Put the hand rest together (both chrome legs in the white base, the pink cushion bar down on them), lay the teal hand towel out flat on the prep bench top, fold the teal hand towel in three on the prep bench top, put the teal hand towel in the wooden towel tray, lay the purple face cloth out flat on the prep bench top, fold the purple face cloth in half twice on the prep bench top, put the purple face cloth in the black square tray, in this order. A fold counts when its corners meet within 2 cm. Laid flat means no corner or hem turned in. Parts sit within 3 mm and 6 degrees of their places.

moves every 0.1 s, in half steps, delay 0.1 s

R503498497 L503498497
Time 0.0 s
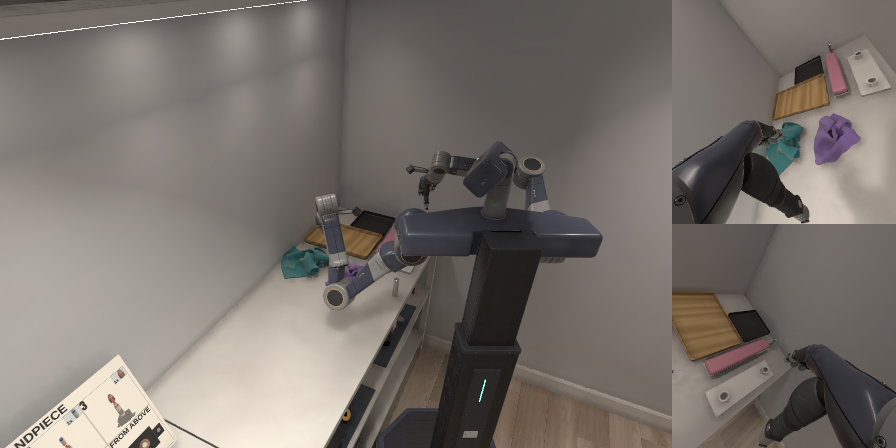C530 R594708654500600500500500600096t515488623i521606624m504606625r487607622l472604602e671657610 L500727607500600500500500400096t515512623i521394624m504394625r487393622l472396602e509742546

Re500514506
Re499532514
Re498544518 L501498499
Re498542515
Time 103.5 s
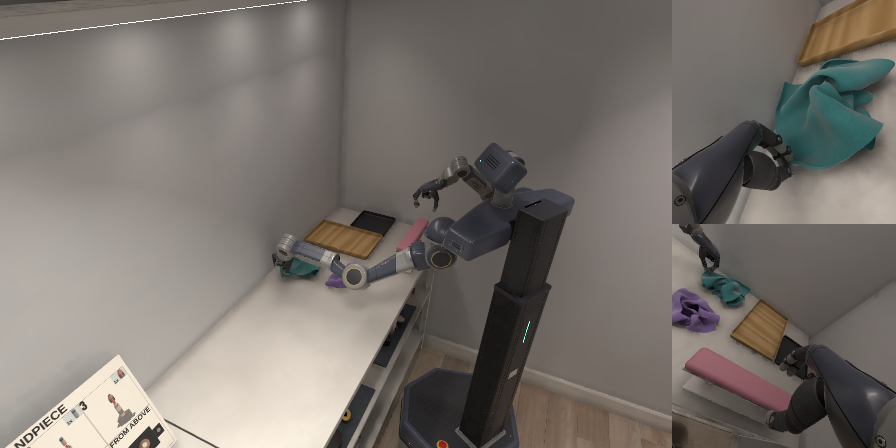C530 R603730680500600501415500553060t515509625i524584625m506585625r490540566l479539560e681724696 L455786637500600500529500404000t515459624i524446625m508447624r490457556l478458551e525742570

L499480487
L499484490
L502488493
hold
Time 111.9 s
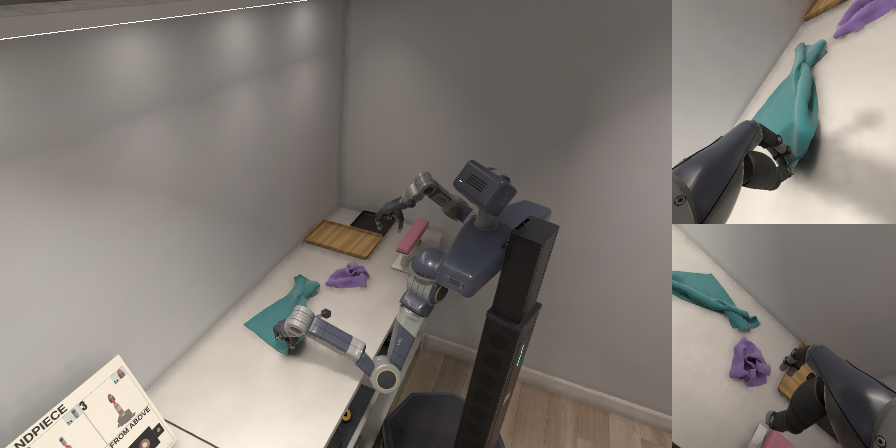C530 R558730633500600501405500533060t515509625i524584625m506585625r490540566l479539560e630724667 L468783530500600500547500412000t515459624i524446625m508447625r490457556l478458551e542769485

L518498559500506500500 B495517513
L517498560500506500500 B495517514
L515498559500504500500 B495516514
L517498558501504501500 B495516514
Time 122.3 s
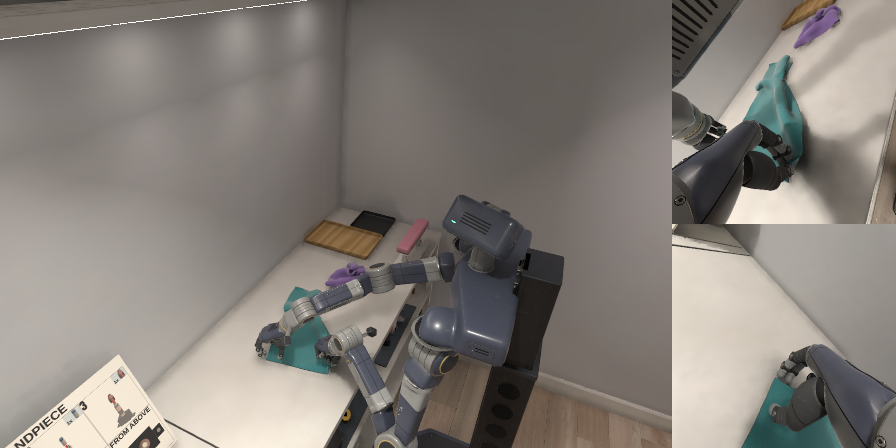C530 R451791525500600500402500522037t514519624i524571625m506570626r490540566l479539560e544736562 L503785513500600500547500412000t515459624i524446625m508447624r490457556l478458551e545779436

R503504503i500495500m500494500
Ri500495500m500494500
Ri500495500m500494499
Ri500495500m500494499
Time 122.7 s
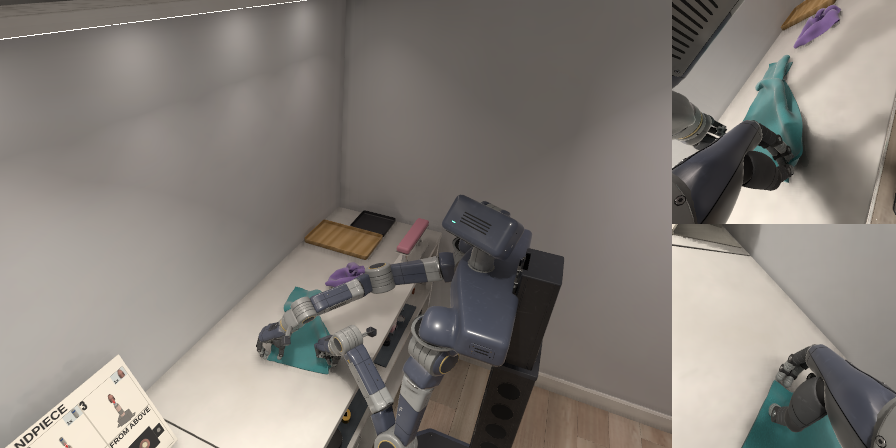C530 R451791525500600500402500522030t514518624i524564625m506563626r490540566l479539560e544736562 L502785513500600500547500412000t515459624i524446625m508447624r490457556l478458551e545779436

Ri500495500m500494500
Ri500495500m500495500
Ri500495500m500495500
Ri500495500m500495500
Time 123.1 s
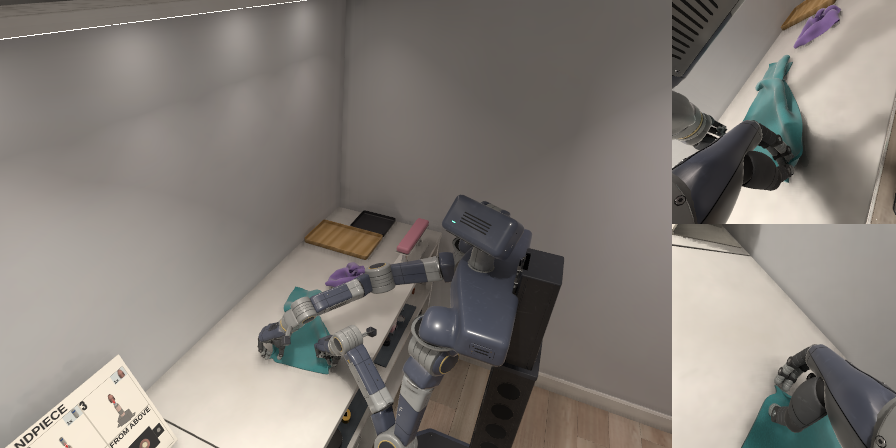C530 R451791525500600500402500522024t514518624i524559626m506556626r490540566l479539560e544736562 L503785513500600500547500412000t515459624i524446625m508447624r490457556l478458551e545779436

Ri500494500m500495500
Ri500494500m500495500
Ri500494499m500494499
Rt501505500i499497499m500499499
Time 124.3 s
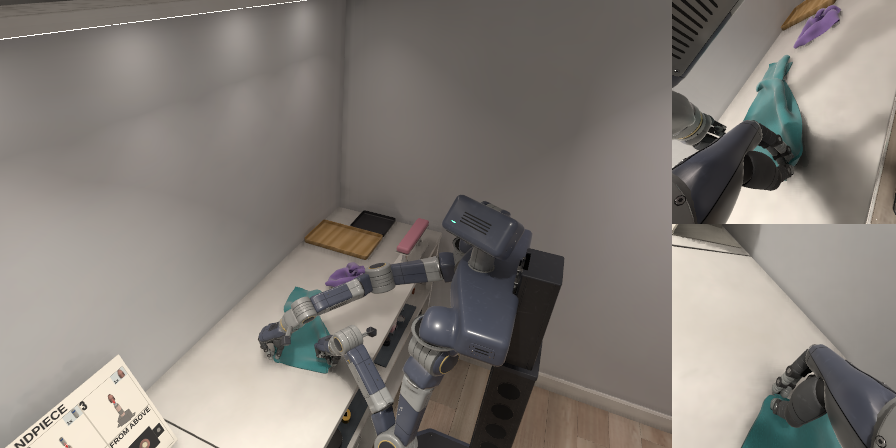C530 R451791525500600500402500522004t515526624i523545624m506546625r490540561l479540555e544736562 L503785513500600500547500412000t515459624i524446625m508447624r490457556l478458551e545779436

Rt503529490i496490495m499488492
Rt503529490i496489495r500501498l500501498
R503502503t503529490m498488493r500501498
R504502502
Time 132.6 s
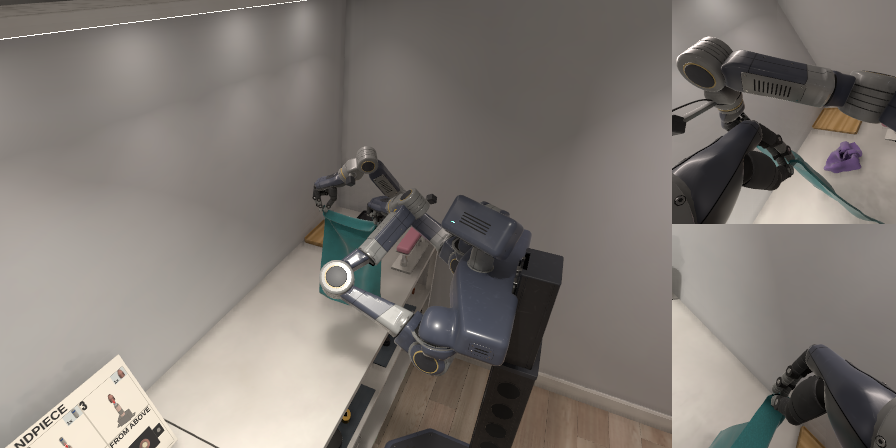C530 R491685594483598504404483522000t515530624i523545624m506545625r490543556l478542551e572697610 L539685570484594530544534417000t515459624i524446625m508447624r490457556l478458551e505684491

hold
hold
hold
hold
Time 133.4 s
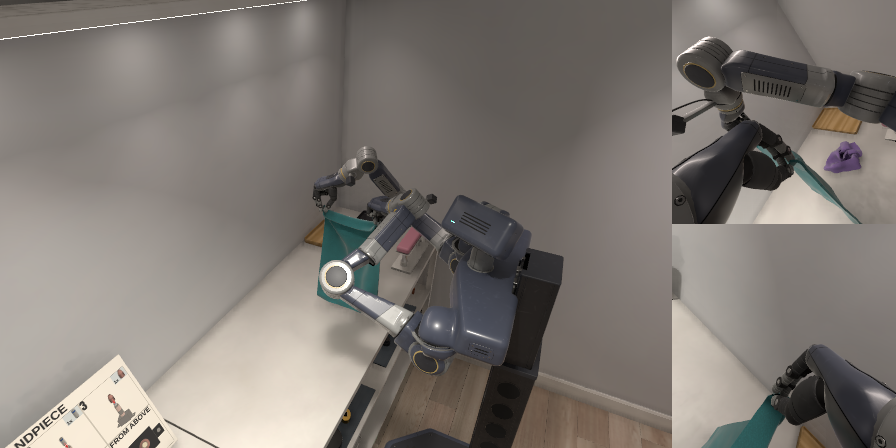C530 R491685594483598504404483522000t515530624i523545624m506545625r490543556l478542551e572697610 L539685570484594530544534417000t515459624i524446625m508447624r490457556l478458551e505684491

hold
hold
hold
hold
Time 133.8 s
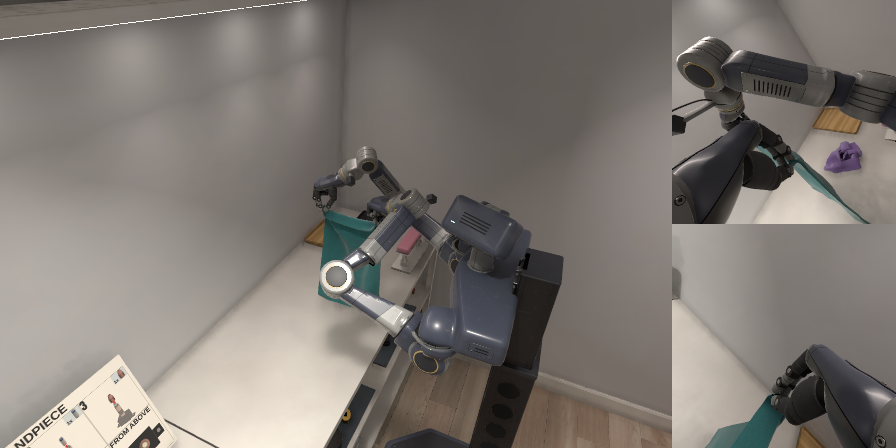C530 R491685594483598504404483522000t515530624i523545624m506545625r490543556l478542551e572697610 L539685570484594530544534417000t515459624i524446625m508447624r490457556l478458551e505684491

hold
hold
hold
hold
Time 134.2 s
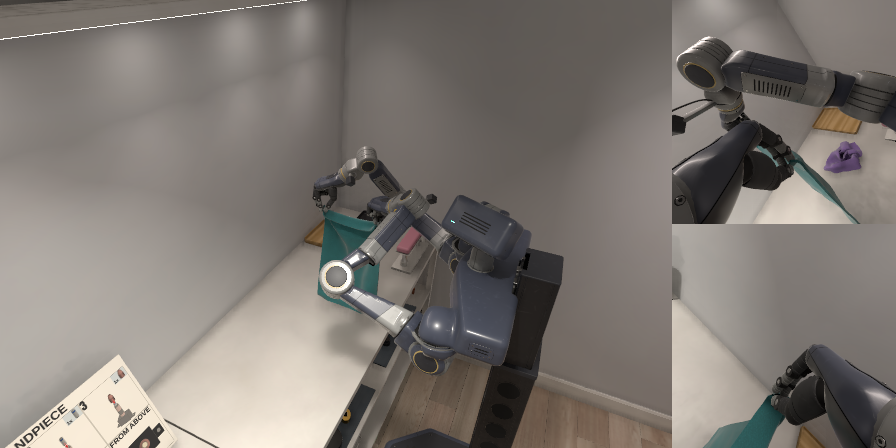C530 R491685594483598504404483522000t515530624i523545624m506545625r490543556l478542551e572697610 L539685570484594530544534417000t515459624i524446625m508447624r490457556l478458551e505684491

hold
hold
hold
hold
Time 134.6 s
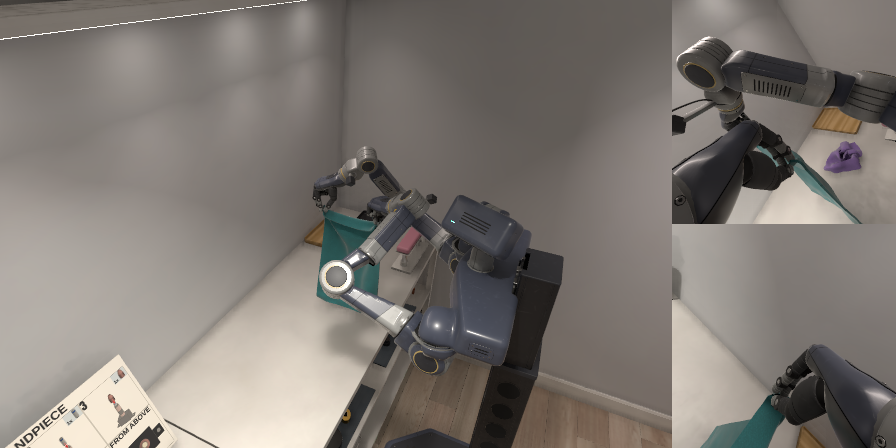C530 R491685594483598504404483522000t515530624i523545624m506545625r490543556l478542551e572697610 L539685570484594530544534417000t515459624i524446625m508447624r490457556l478458551e505684491

hold
hold
hold
hold
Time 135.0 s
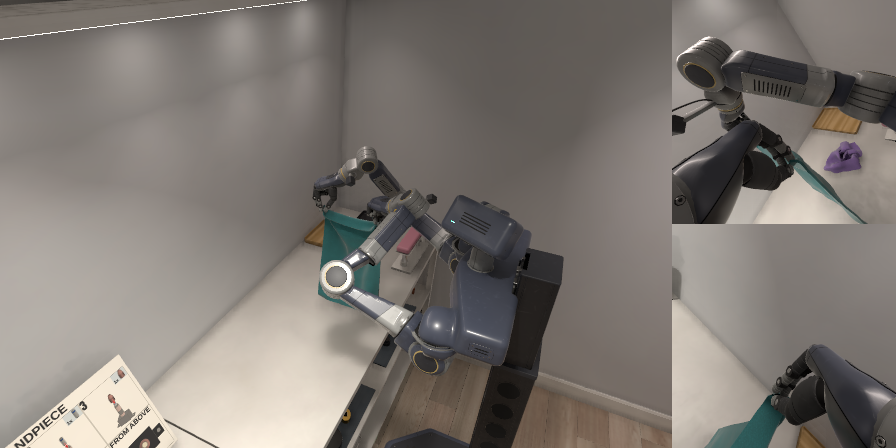C530 R491685594483598504404483522000t515530624i523545624m506545625r490543556l478542551e572697610 L539685570484594530544534417000t515459624i524446625m508447624r490457556l478458551e505684491

hold
hold
hold
hold
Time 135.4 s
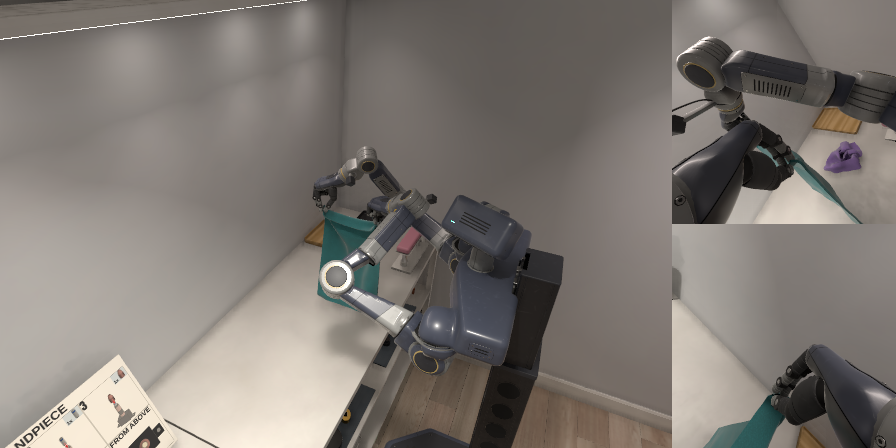C530 R491685594483598504404483522000t515530624i523545624m506545625r490543556l478542551e572697610 L539685570484594530544534417000t515459624i524446625m508447624r490457556l478458551e505684491

hold
hold
hold
hold
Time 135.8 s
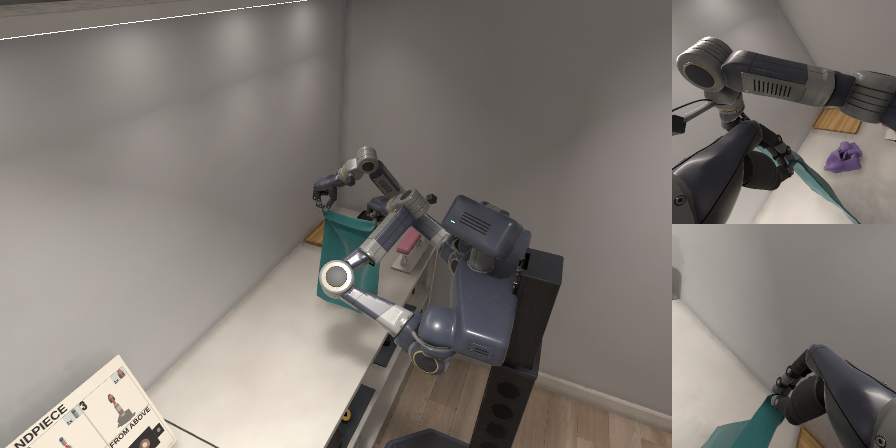C530 R491685594483598504404483522000t515530624i523545624m506545625r490543556l478542551e572697610 L539685570484594530544534417000t515459624i524446625m508447624r490457556l478458551e505684491

hold
hold
hold
hold
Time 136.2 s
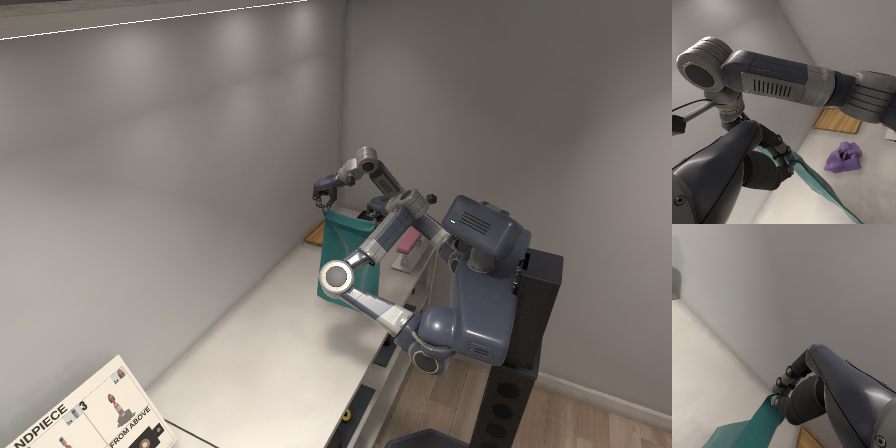C530 R491685594483598504404483522000t515530624i523545624m506545625r490543556l478542551e572697610 L539685570484594530544534417000t515459624i524446625m508447624r490457556l478458551e505684491

hold
hold
hold
hold
hold
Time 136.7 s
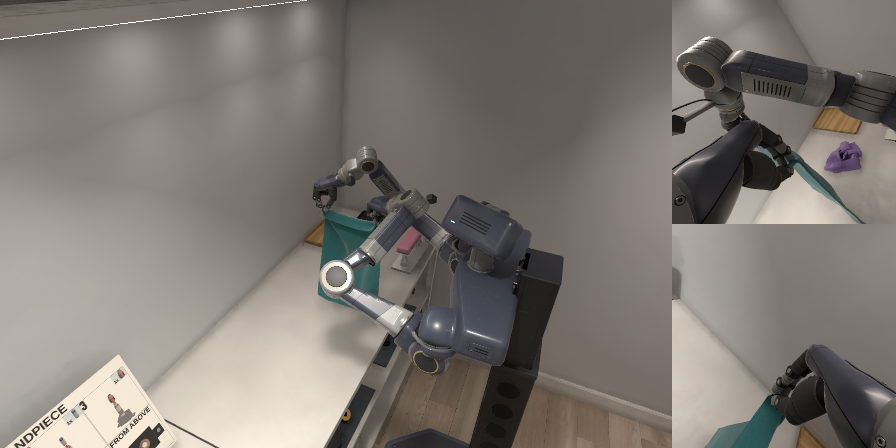C530 R491685594483598504404483522000t515530624i523545624m506545625r490543556l478542551e572697610 L539685570484594530544534417000t515459624i524446625m508447624r490457556l478458551e505684491

hold
hold
hold
hold
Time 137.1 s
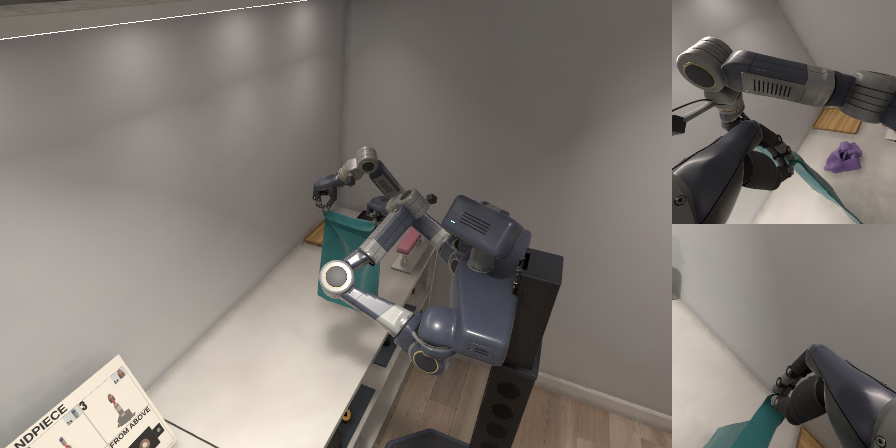C530 R491685594483598504404483522000t515530624i523545624m506545625r490543556l478542551e572697610 L539685570484594530544534417000t515459624i524446625m508447624r490457556l478458551e505684491

hold
hold
hold
R501504499 L502506496
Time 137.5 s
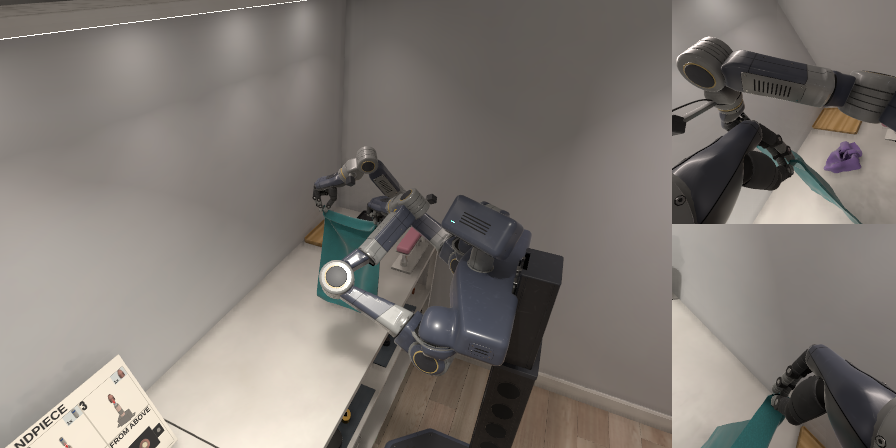C530 R491685594483598504404483522000t515530624i523545624m506545625r490543556l478542551e572697610 L539685570484594530544534417000t515459624i524446625m508447624r490457556l478458551e505684491

R501512499 L500514494
R500524497 L499526493
R500534494 L496536490
R495540486499500501500 L491542481
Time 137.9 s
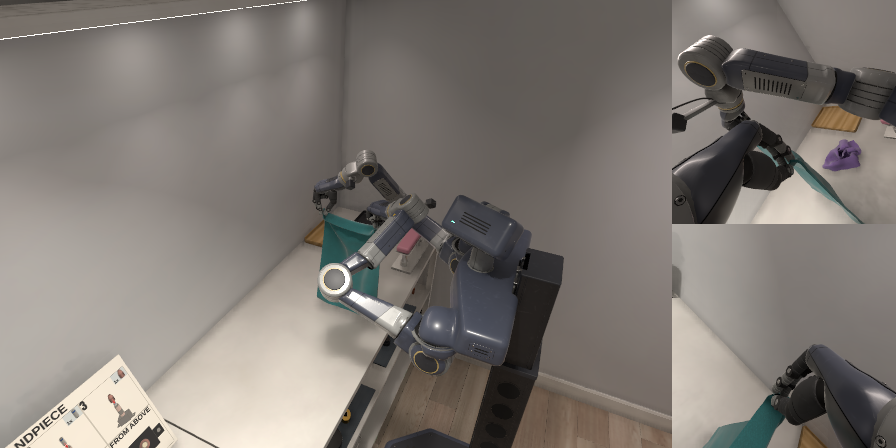C530 R491690594483598504404483522000t515530624i523545624m506545625r490543556l478542551e572699611 L539690569484594530544534417000t515459624i524446625m508447624r490457556l478458551e503686490

R490544477 L489546473
R486544467497498500500 L486542467497500500500
R484540461494498500500e490524495 L485536462496500501500e479520468
R482538462494500500500 L485536460496500501500
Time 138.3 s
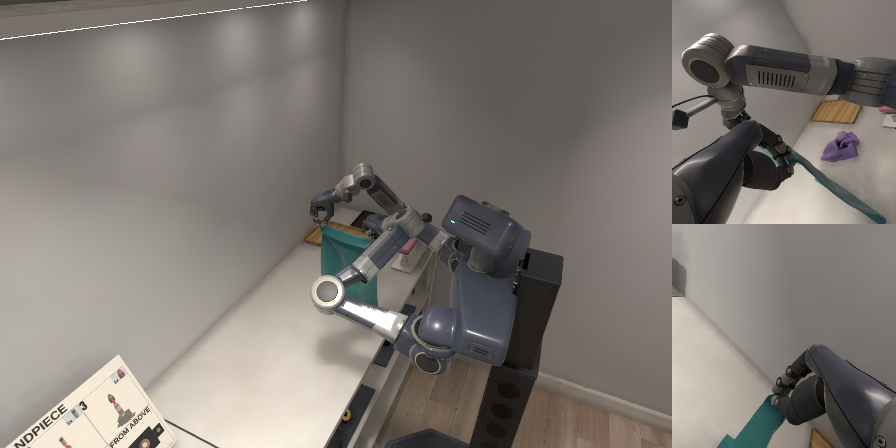C530 R489699588483598502404483522000t515530624i523545624m506545625r490543556l478542551e571707611 L535700563484594529544533417000t515459624i524446625m508447624r490457556l478458551e499693486

R483536464496500498500 L485540460496498501500
R482538462496498498500 L482540459494498500500
R481538461494498500500 L479536459494500500500
R481538461494500500500 L479536459494500500500
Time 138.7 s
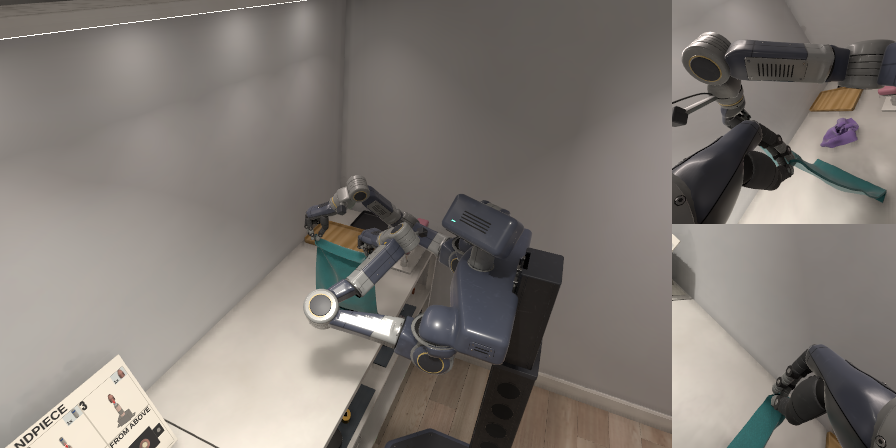C530 R484708580484599498404485522000t515530624i523545624m506545625r490543556l478542551e568711609 L531708555483595526545531416000t515459624i524446625m508447625r490457556l478458551e495699478

R482536457496500498500 L481536461494500500500
R485534457496500498500 L482536459494500500500e490526453
R485536460494500500500e485518486 L482536459494498500500
R485534462494498500500 L482536459494498500500
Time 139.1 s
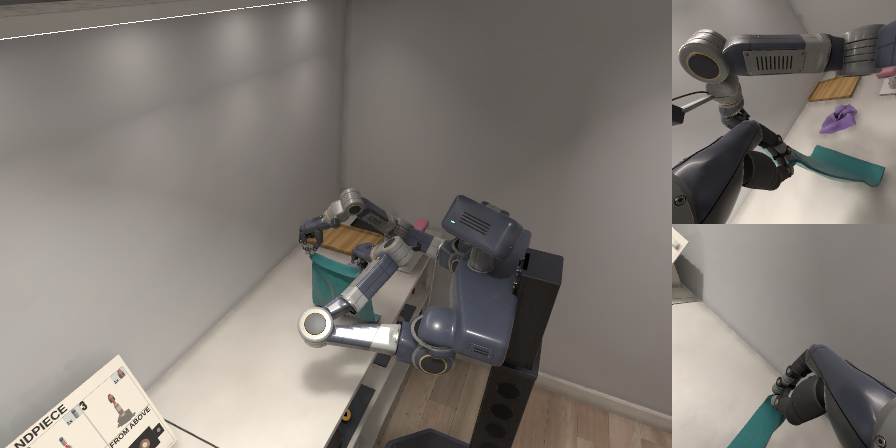C530 R480717571485599494403486522000t515530624i523545624m506545625r490543556l478542551e564716605 L527717546483596522545527415000t515459624i524446625m508447625r490457556l478458551e492706468

R485532462494498500500 L482536459494500500500
R484538461 L484536461493500501500
R481540461496500498500 L485534462
R482540462494500500500 L486536464494498500500
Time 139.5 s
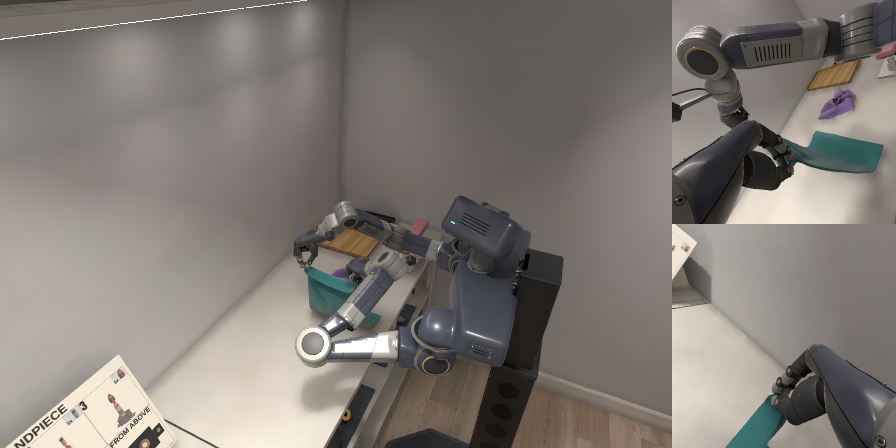C530 R476725563486599491403488522000t515530624i523545624m506545625r490543556l478542551e561721602 L522725537483597518545524414000t515459624i524446625m508447625r490457556l478458551e490712458

R483536464494500500500 L485540465494498500500
R485536462e490514482 L485540465494500500500
R485538462497500500500 L485538465494500500500
R484538461496498498500 L483536464496500501500
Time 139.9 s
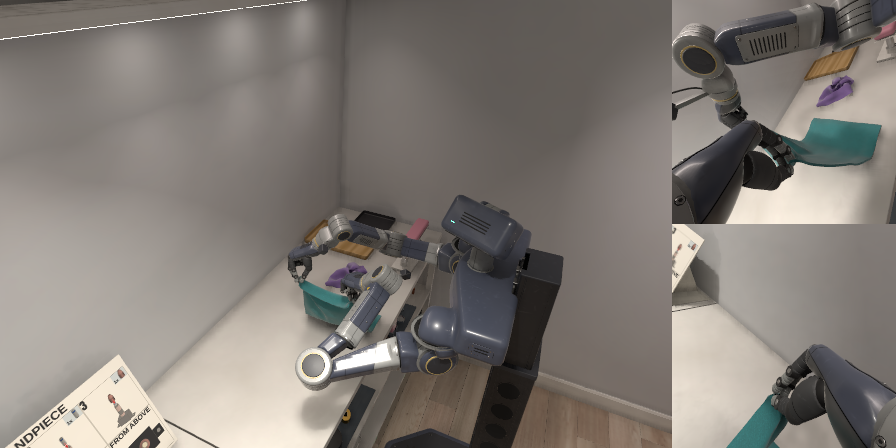C530 R472734555486598487403490522000t515530624i523545624m506545625r490543556l478542551e558725598 L518734529483598514546520414000t515459624i524446625m508447624r490457556l478458551e491720447

R481538461496500498500 L484538461494500500500
R482536462497500500500 L483538464e523534439
R485536465497500500500 L483538467496500498500
R486538467494500500500e491512481 L483538467494500500500
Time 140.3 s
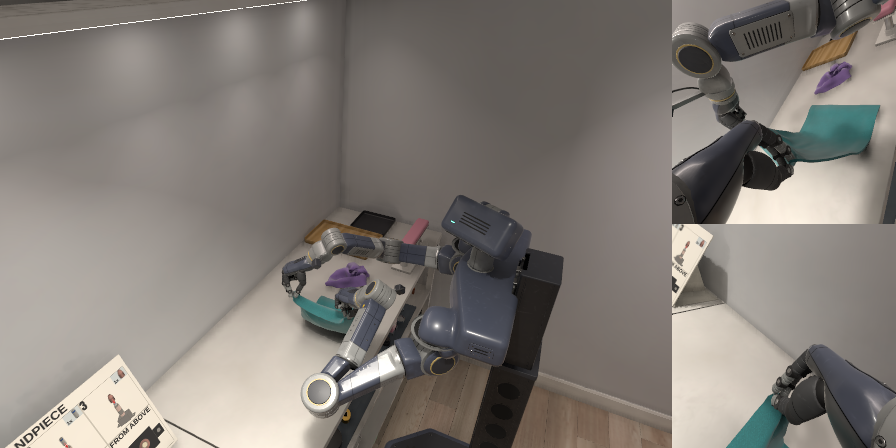C530 R467743546488598485403491522000t515531624i523545624m506544624r490543556l478542551e555729593 L514743521483598511546517413000t515459624i524446625m508447624r490457556l478458551e495728434

R486538467t503521491 L483538467
R483540467497500500500m499493495 L483538467496498501500
R482540462496500498500 L482538465494500500500
R483538464496500498500i497493496m500497496 L482540465494500500500
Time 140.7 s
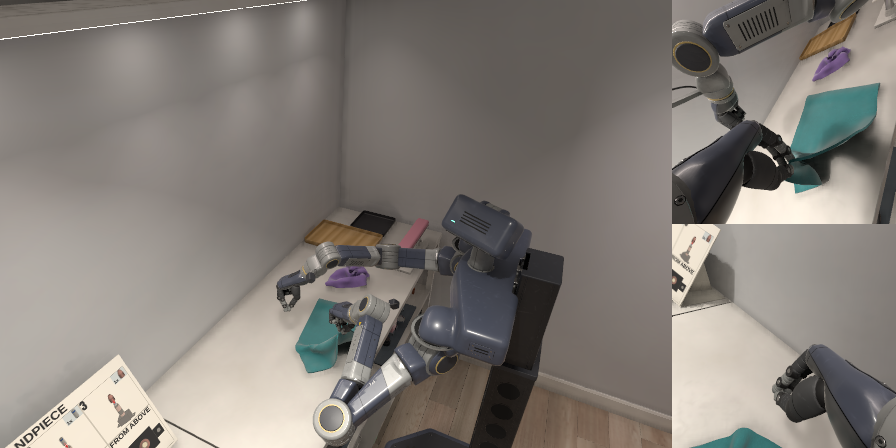C530 R463751538489598481403493522000t515537622i522544623m505541622r490543556l478542551e553732588 L510752513483598507546514412000t515459624i524446625m508447624r490457556l478458551e503736422

R486540467496500498500 L483540464494498500500
R487540468 L485540465
R485540468497500500500i499490495m501496497 L483540467497500500500
R485540465494500500500m501496497 L486540467494500500500e550512457
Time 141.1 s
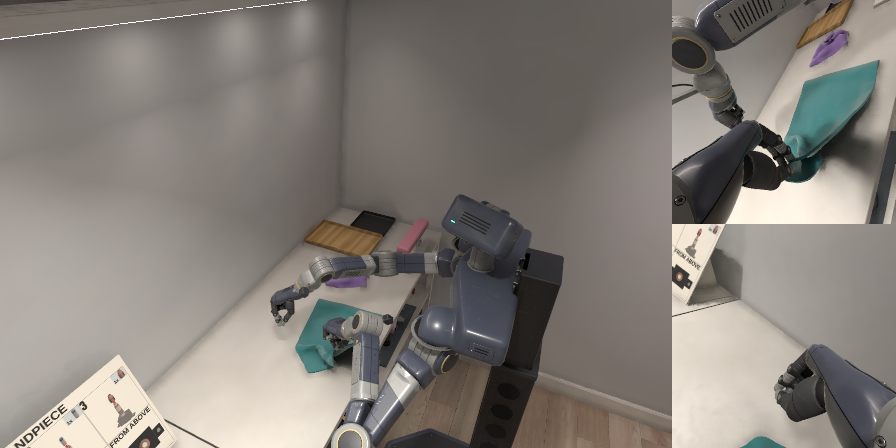C530 R459761530490597479403495522000t515540622i519547624m504542621r490543556l478542551e551735582 L505761505484599504547511412000t515459624i524446625m508447624r490457556l478458551e515743410

R485538465 L488542465494500500500
R483538467497500500500 L486542464494500500500
R483538467 L485540465496500498500
R485538465499500499500 L483536464496500498500
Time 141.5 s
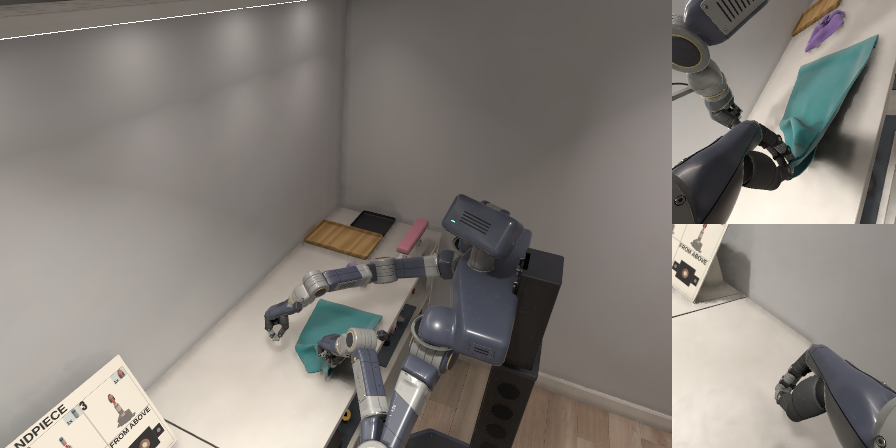C530 R455770522491597476403497522000t515539622i518548624m506544622r490543556l478542551e548738575 L502771497484599499547507412000t515459624i524446625m508447624r490457556l478458551e527745401

R483538464 L483534464496500498500
R485536465499500499500e486496464 L485536465494500497500
R488536465499500499500 L486536467494500497500
R485536465500500497500 L486536467496500498500
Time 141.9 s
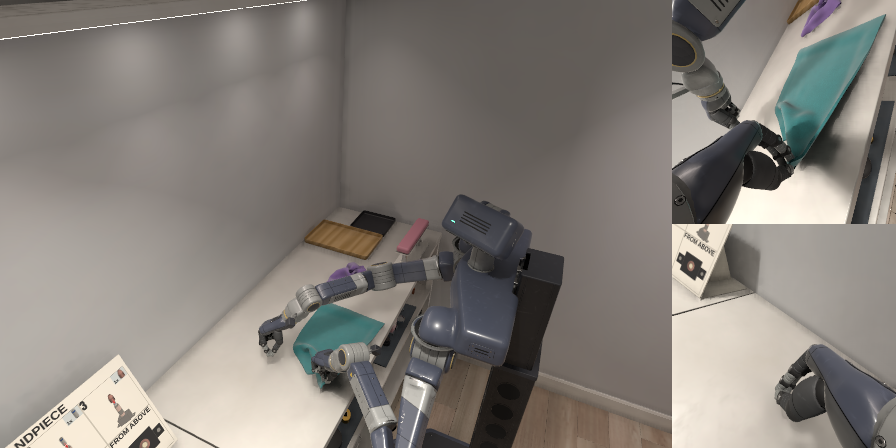C530 R451779514493597476402498522000t515539622i518548624m506544622r490543556l478542551e546738567 L498779489487599496547503412000t515459624i524446625m508447624r490457556l478458551e536745395

R483538464 L486536467497500497500
R485534465504500499500 L486532467
R487528474507500499500 L486528470500500497500
R492516483506500500500 L490520480
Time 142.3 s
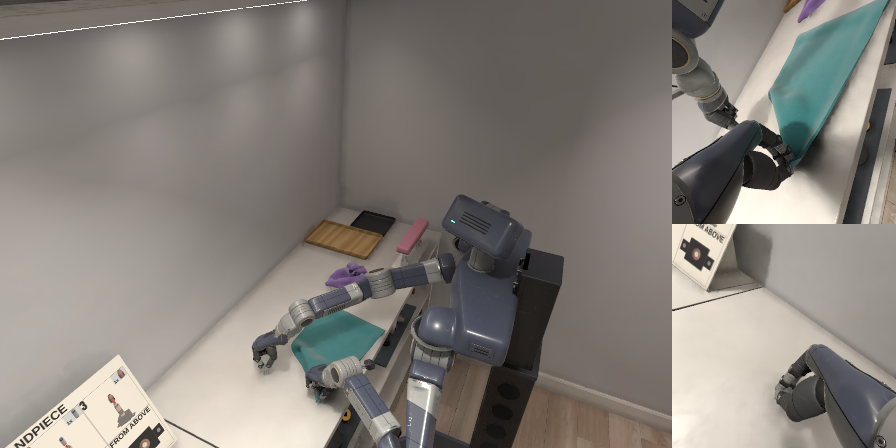C530 R447787506495597478402500522000t515539622i518548624m506544622r490543556l478542551e543737556 L494787481489599494547500412000t515459624i524446625m507447624r490457556l478458551e544744392

R498508489504502502500 L495512488501498499500
R502502496 L499506496m498511494
R503500500500500500500
hold
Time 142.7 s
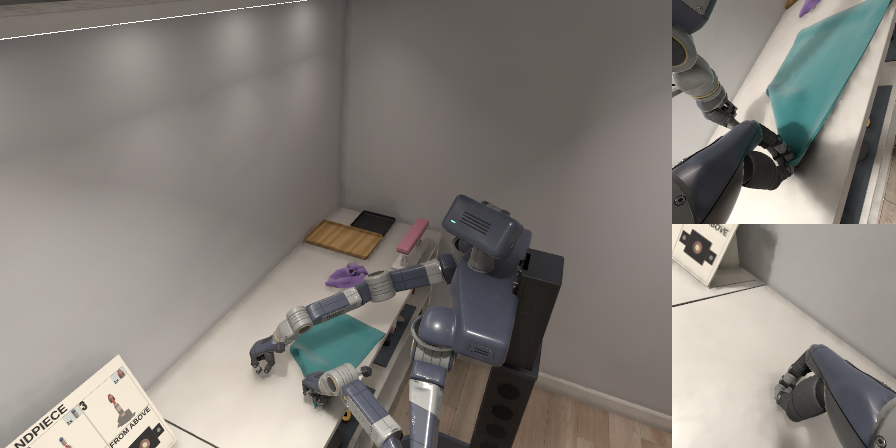C530 R446789504495598480403500523000t515539622i518548624m506544622r490543556l478542551e542736550 L493789479490599495547501412000t515459624i524446625m508448624r490457556l478458551e546744390

Lt503471486
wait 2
R503496503
hold
R503498503
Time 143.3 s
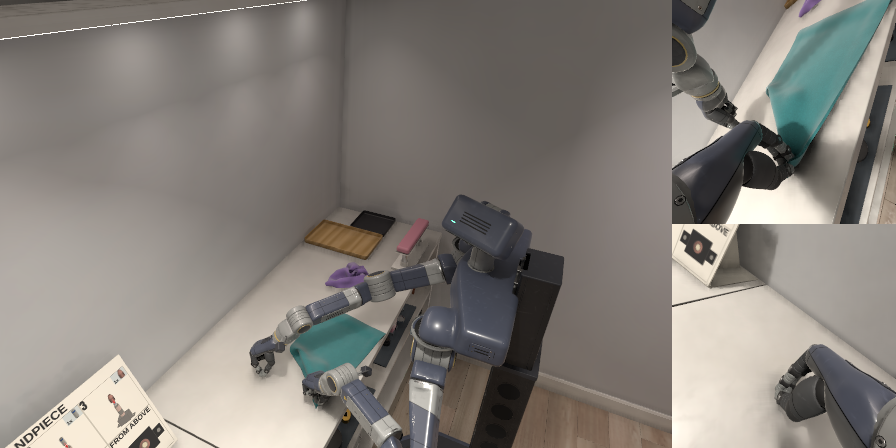C530 R446789505495598480403500522000t515539622i518548624m506544622r490543556l478542551e542736550 L493789479490599495547500412000t516458624i524446625m508449624r490457556l478458551e546744390

R504498502
hold
hold
R507492505t503515494i502491496m499498498r500500501l500500501
R512484511503498500500t501501499i504502500m501511502r500499504l500500503
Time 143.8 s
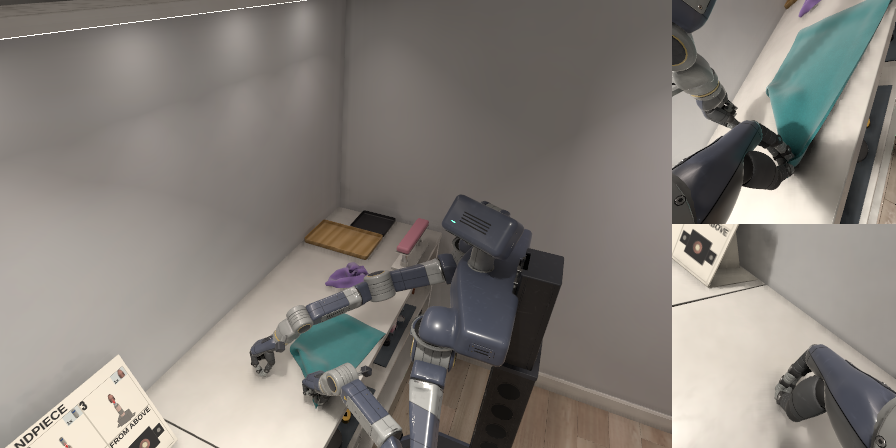C530 R446789505495598480403500522000t515539622i518548624m506544622r490543556l478542551e542736551 L493789479490599495547500412000t516458624i524446625m508449624r490457556l478458551e546744390

R524470521504496499500t500484503i504519502m501525504r500498508l501498506
R534458529504494499500t500478503i503525502m501528504r500499506l501498507
R546450536507494499500i502519500m500522501e509500564
R556446541507492499500i501513499r500500502l500499503 Le494494497
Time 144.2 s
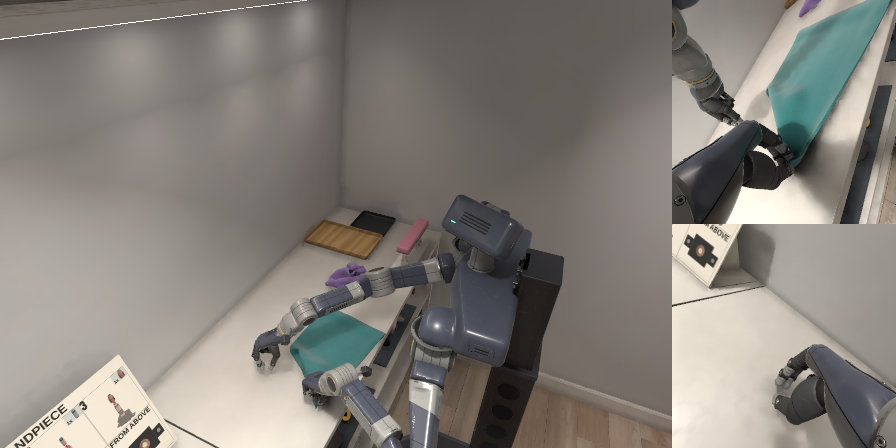C530 R450783509496598482402500520021t515528624i522563626m507565626r490541563l479540556e543737559 L493789479490599495547500412000t516459624i524446625m508449624r490457556l478458551e546744390

R563454543506490497500r500500502
R566468543506490497500
R567478542507488499500r500500501
R569484540507486499500r500499501e535512560 Lt503474487i496514494m498506497
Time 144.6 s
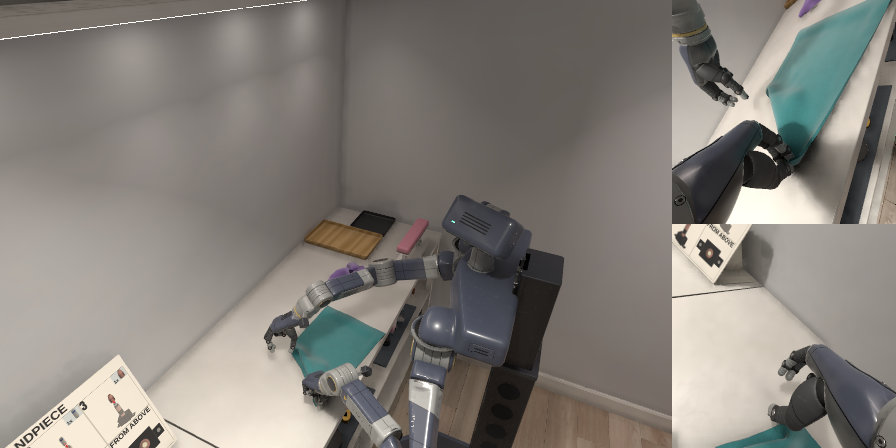C530 R463774518497599487401499513043t515518625i523576625m506576625r490541565l478539559e548738574 L493789479490599495547500412000t515456624i525445625m507453622r490457556l478458551e546743390

R572490540506486497500
R573492539504486499500
R577494538504486499500
R580494538506486497500e548514551
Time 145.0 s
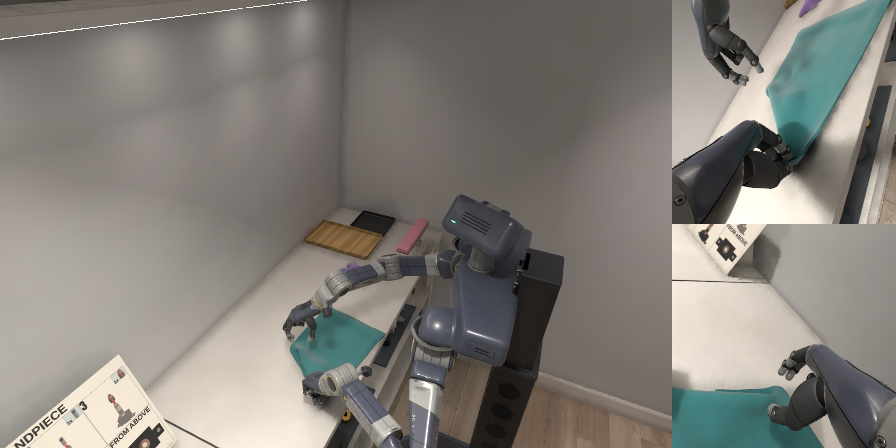C530 R479771527498600491400498503043t515518625i523576625m506576625r490540566l479539559e557742587 L493789479490599495547500412000t515455623i524445625m505455621r490457556l478458551e546743390

R577494538506486497500
R576494536506486497500
R575494535504486499500
R575494535506486500500e557508540
